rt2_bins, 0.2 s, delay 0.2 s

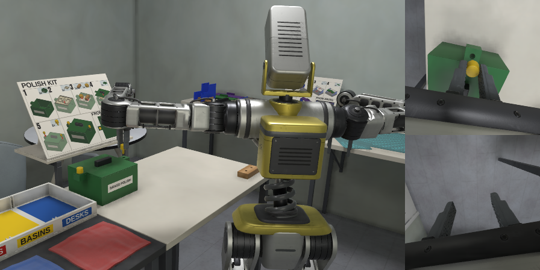R 271 -287 163, 0 0 -100, 42 91 0, 60. L 285 544 158, 0 0 -100, -59 -81 0, 21. Base. Camera -1132 303 610, 96 -4 -27, -3 -100 4

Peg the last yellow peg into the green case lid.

0 128 128 128 128 128 128 117 130 128 125 128 128 129 232 128 128 128
